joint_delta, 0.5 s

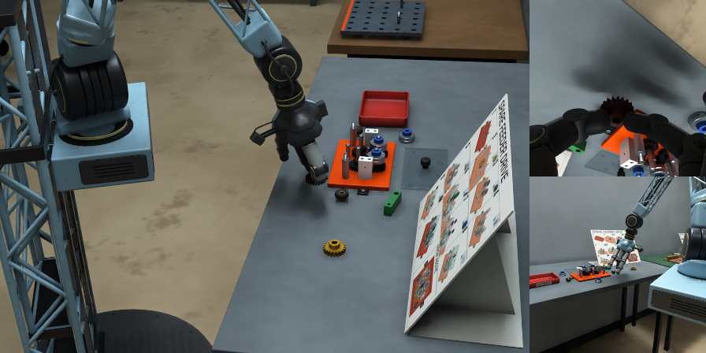R joints 71 22 52 138 -30 17 -95, 507 -163 67, 25 5 -97, -17 99 0, 14, tips 0 -20 159, 30 107 170, 0 17 160, -30 108 170. Torso joints 472. Camera 207 -1664 949, 11 86 -50, 99 -16 -5

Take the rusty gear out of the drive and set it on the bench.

R470512448509464472517487t500518489i500498501m500474484r500498501
